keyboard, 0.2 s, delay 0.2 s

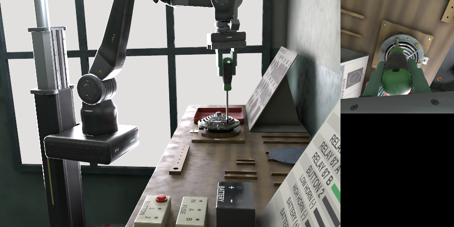R 170 153 1183, 1 100 0, -97 1 -22, 31. Base. Camera 378, -1 23 97, 100 4 0

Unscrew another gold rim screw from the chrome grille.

> s1 q24 x10
